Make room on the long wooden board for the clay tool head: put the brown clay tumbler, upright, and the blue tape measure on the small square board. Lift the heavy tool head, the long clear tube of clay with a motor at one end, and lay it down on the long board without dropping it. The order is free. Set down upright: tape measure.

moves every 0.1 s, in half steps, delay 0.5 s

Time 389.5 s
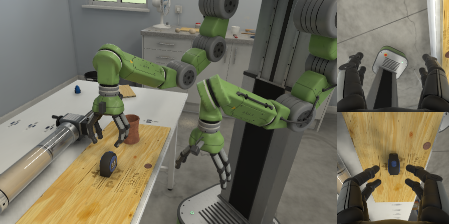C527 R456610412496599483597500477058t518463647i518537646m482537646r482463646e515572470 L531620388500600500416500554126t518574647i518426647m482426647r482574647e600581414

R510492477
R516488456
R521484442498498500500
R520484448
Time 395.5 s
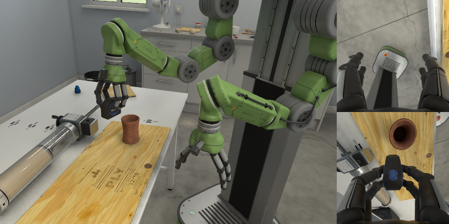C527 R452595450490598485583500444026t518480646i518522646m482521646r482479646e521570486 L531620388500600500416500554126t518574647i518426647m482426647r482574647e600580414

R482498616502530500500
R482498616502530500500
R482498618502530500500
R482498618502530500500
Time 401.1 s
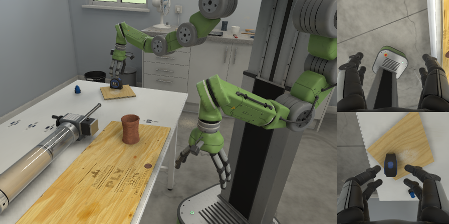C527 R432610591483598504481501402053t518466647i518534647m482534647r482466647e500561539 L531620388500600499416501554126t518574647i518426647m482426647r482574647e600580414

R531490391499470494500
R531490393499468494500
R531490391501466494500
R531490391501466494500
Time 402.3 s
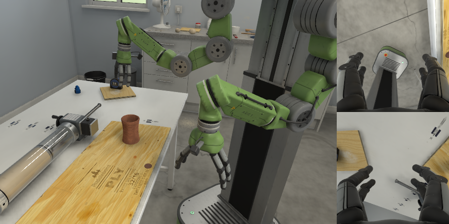C527 R450601525490599499542504409088t518448647i518552647m482552647r482448647e523572505 L531620388500600499416501554126t518574647i518426647m482426647r482574647e600580413

R531490393499468494500
R531490393499470494500
R531490393502470496500
R533490393502472496500
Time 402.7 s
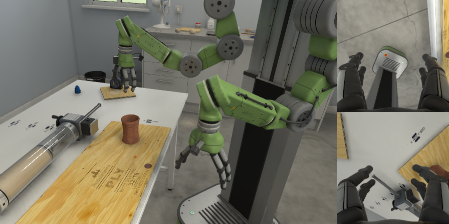C527 R456599503493600499562504422088t518448647i518552647m482552647r482448647e530569499 L531620388500600499416501554126t518574647i518426647m482426647r482574647e600580413

R531490395500474496500
R530490403498478496500
R527490415498482498500e501470484 Le500502500
R519492438500488498500
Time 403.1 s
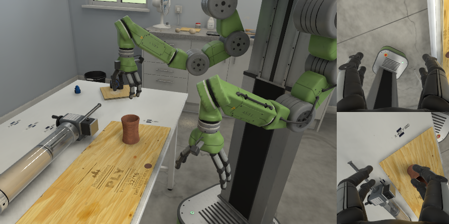C527 R461597481497600500578502438088t518448647i518552647m482552647r482448647e533565494 L531620388500600499416501554126t518574647i518426647m482426647r482574647e600580413

R513496461
R506498481498498500500
hold
hold
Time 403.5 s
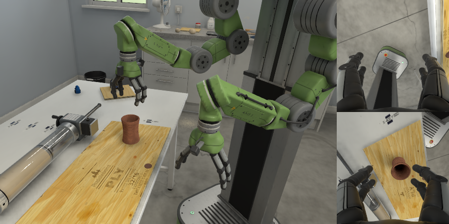C527 R467595461499600500587501451088t518448647i518552647m482552647r482448647e533560491 L531620388500600499416501554126t518574647i518426647m482426647r482574647e600581413

hold
hold
hold
R500500502
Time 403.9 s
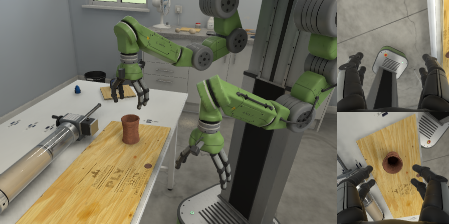C527 R469595455500600500588501453088t518448647i518552647m482552647r482448647e533559489 L531620388500600500416500554126t518574647i518426647m482426647r482574647e600581413

hold
R500500502
hold
hold
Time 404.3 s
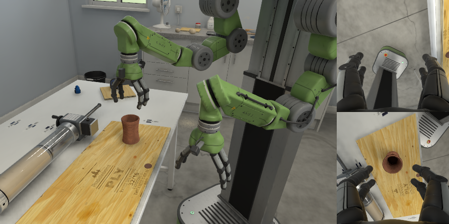C527 R469595455500600500588500453088t518448647i518552647m482552647r482448647e533559489 L531620388500600500416500554126t518574647i518426647m482426647r482574647e600581413

R502512502
R502528502
R502554502500500498500e504532502
R500574500e506536503
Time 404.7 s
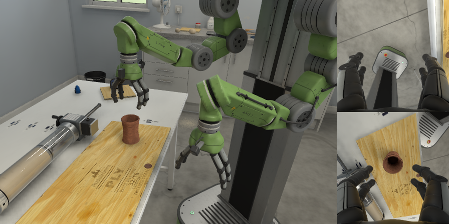C527 R468595456500600500588500453088t518448647i518552647m482552647r482448647e533559489 L531620388500600500416500554126t518574647i518426647m482426647r482574647e600581413

R500588500
R502586500
R502572502
R502556502t500505500i500498500m500497500r500503500
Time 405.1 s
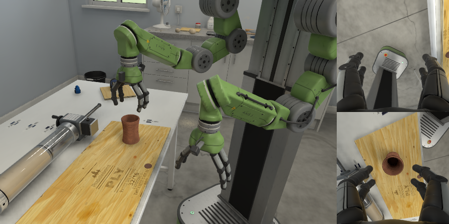C527 R468601456500600500588500453088t518448647i518552647m482552647r482448647e533563489 L531620388500600500416500554126t518574647i518426647m482426647r482574647e600581413

R502540500t500506500i500496500m500495500r500505500
R504528500
R502514502i500496500m500496500r500504500
Ri500495500m500495500r500505500
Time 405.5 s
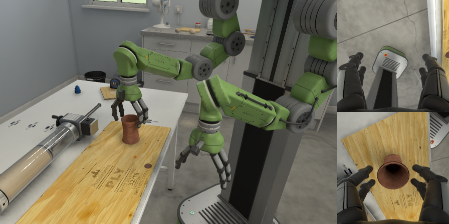C527 R468619456501600500588499453088t518448647i518552647m482552647r482448647e535571490 L531620388500600500416500554126t518574647i518426647m482426647r482574647e600581413

Rt500498500i500499500m500499500r500501500
Rt500502500i500496500m500497500r500503500
Rt500503500i500495500m500495500r500505500
hold
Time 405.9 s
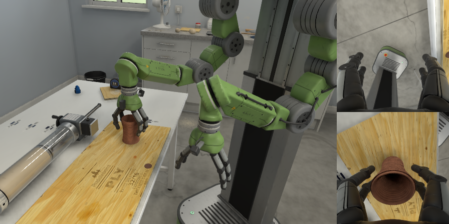C527 R468625456501600500588499453079t518453647i518548647m482547647r482453647e536575491 L531620388500600500416500554126t518574647i518426647m482426647r482574647e600581413

Rt500504500i500495500m500495500r500505500
Rt500504500i500495500m500495500r500505500
Rt500504500i500495500m500495500r500505500
Rt500505500i500495500m500495500r500505500
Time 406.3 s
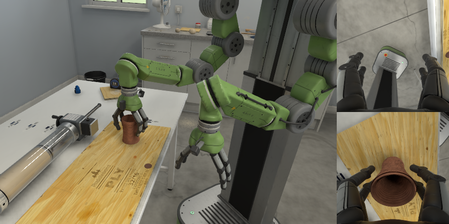C527 R468625456500600500588499453073t518455647i518544647m482544647r482456647e536575491 L531620388500600500416500554126t518574647i518426647m482426647r482574647e600581413

Rt500505500i500495500m500495500r500505500
R502500500t500505500i500495500m500495500r500505500
Rt500505500i500495500m500495500r500505500
Rt500506500i500495500m500495500r500505500
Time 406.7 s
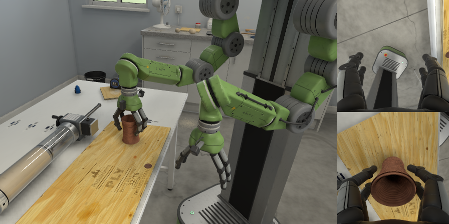C527 R468625456500600500588500453063t518459647i518538647m482538647r482462647e536575491 L531620388500600500416500554126t518574647i518426647m482426647r482574647e600581413

Rt500506500i500495500m500495500r500505500
Rt500506500i500494500m500495500r500505500
Rt500506500i500494500m500500499r500501500
Rt500504499i500495499m500495499r500504499
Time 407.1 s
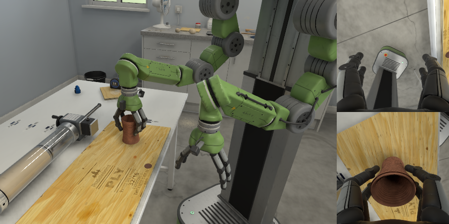C527 R468625456501600500588499453052t518465647i518533647m482532647r482468647e536575491 L531620388500600500416500554126t518574647i518426647m482426647r482574647e600581413

Rt500508498i500489497m500488497r500511497
Rt500511497i500484495m500483496r500516496
Rt500512496i500483495m500482495r500517495
R502496500t500512496i500483495r500517495
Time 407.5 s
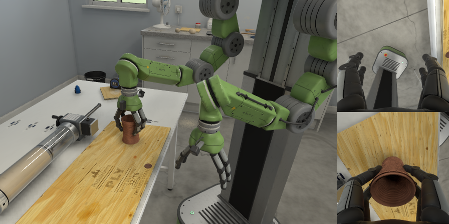C527 R468625456500600500588500453043t518470647i518529647m482530647r482471647e536575491 L531620388500600500416500554126t518574647i518426647m482426647r482574647e600581413

R502484500
R500468500
R500448502
R502432502
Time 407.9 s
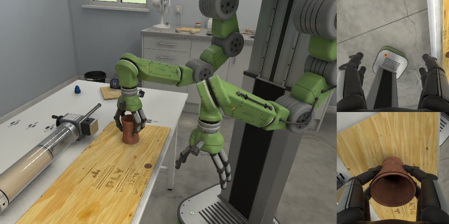C527 R468625456500600500588500453040t519471647i518528647m482528646r482472646e536575491 L531620388500600500416500554126t518574647i518426647m482426647r482574647e600581413

R502438500
R502456500
R502478500
hold
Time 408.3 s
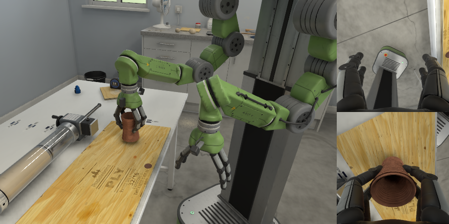C527 R468619456500600500588500453040t519472646i518528647m482528646r482473646e535572491 L531620388500600500416500554126t518574647i518426647m482426647r482574647e600581413

hold
hold
R497496512
R492492527
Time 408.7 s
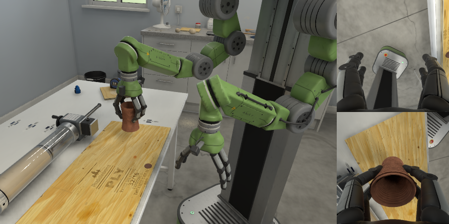C527 R468610456500600500588500453040t519472646i518528647m482528646r482473646e534568490 L531620388500600500416500554126t518574647i518426647m482426647r482574647e600581413

R484486550
R476482570
R470478587
R466478597
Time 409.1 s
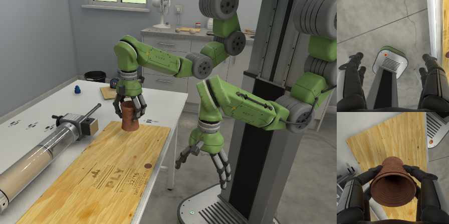C527 R468610456500600500588500453040t519472646i518528647m482528646r482473646e534568490 L531620388500600500416500554126t518574647i518426647m482426647r482574647e600581413

R465476601
R465476601
R465474601
R465474601
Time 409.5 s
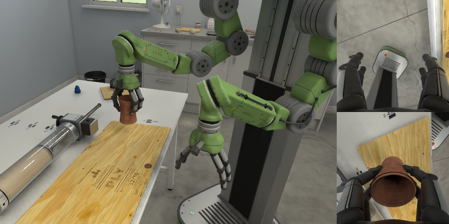C527 R463607470501600499588499453040t519472646i518528647m482528646r482473646e533565493 L531620388500600500416500554126t518574647i518426647m482426647r482574647e600581413

R465474599
R465474599502498502500
R465474601
R465474601502500502500
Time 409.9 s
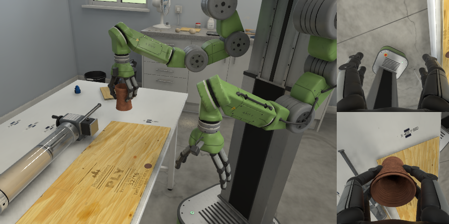C527 R456602491501600499588499453040t519472646i518528647m482528646r482473646e529561496 L531620388500600500416500554126t518574647i518426647m482426647r482574647e600581413

R465474599
R465474599
R465472599
R467472601
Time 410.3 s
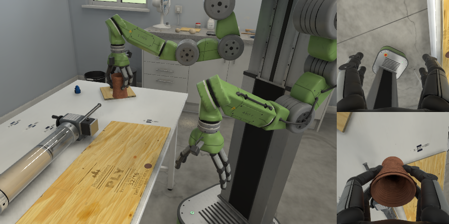C527 R448598512501600499589499454040t519472646i518528647m482528646r482473646e521556502 L531620388500600500416500554126t518574647i518426647m482426647r482574647e600581413

R467474599
R465474599
R465472599
R464472597
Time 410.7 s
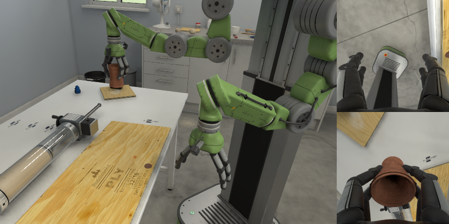C527 R440593533501600499589499454040t519472646i518528647m482528646r482473646e511550510 L531620388500600500416500554126t518574647i518426647m482426647r482574647e600581413

R468474591
R471476579
R481482556e475468534
R489488535
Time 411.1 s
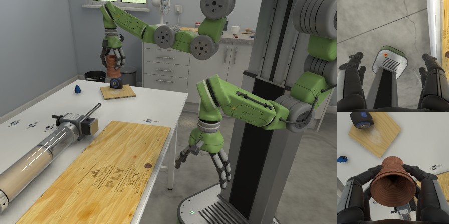C527 R433588554501600499589499454040t519472646i518528647m482528646r482473646e500543521 L531620388500600500416500554126t518574647i518426647m482426647r482574647e600581413

R495492514
hold
hold
hold
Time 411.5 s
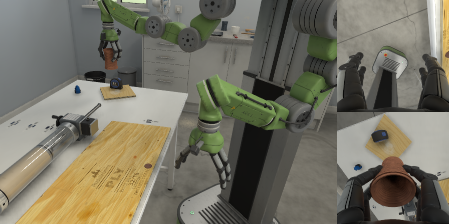C527 R427584571501600499589499454040t519472646i518528647m482528646r482473646e492535532 L531620389500600500416500554126t518574647i518426647m482426647r482574647e600581413

hold
hold
R502496498
hold
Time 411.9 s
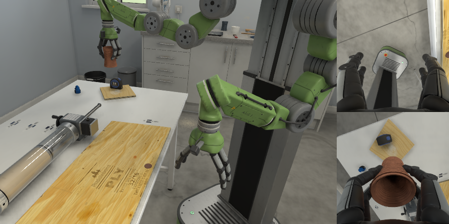C527 R426583573500600500589500454040t519472646i518528647m482528646r482473646e491533533 L531620388500600500416500554126t518574647i518426647m482426647r482574647e600581413

R504496498
Rt499511497i501483495m501482495r501516496
hold
hold
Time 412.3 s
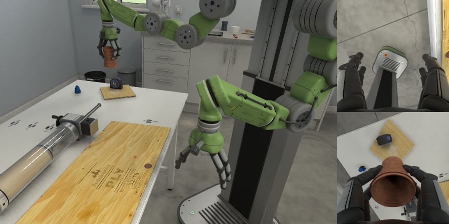C527 R426584573500600500589500454040t519472646i518528647m482528646r482473646e491534533 L531620388500600499416501554126t518574647i518426647m482426647r482574647e600581413

R502504498e500508500 L502508500e500502500
R502518498e500522500 L502522500e500516500
R504536498e500536500 L502536500e500532500
R504548500e500546500 L502548500e500544500
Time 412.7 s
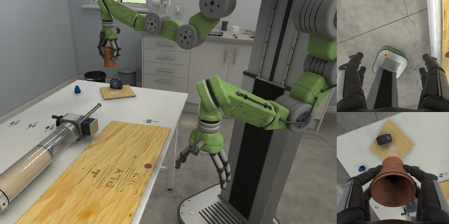C527 R426584572500600500589500454040t518472646i518528646m482528646r482473646e491534533 L531620388500600499416500554126t518574647i518426647m482426647r482574647e600581413

R502546500e500546500 L502550500e500548500
R502544500e500546500 L504548500e500548500
R502540500e500544500 L504544498e500546500
R504542500e500546500 L504544500e500546500
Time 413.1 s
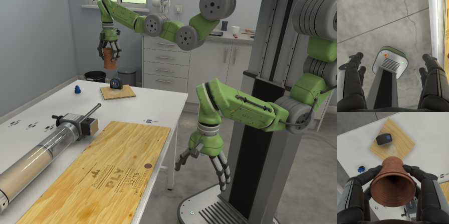C527 R426588572500600500589500454040t518472646i518528646m482528646r482472646e491538533 L531624388500600499416501554126t518574647i518426647m482426647r482574647e600584414

R504542500e500546500 L502546500e498546500
R504542498e500546500 L502544500e498546498
R502540498e500544500 L502542500e498544498
R502532500e500538500 L502534500e498540498
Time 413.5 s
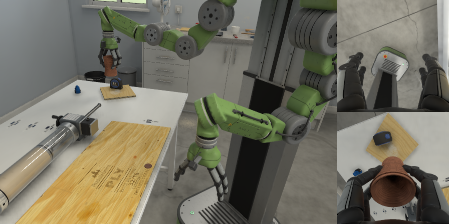C527 R426598572500600500589500454040t518472646i518528646m482528646r482473646e491548533 L531635388500600499416501554126t518574647i518426647m482426647r482574647e600594414

R502518500e500526500 L502522500e496528498
R504504500
hold
hold
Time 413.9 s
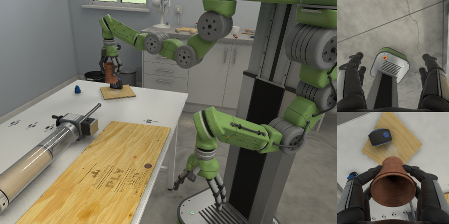C527 R426608572500600500589500454040t518472646i518528646m482528646r482473646e491557533 L531644388500600499416501554126t518574647i518426647m482426647r482574647e600604414

hold
hold
R502508500
R502520500
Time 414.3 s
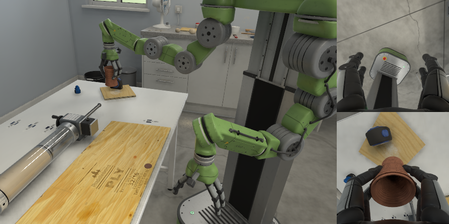C527 R426610572500600500589500454040t518472646i518528646m482528646r482472646e491561533 L531647388500600499416500554126t518574647i518426647m482426647r482574647e600607414

R504540498
R504552498
R504552498
R502538500
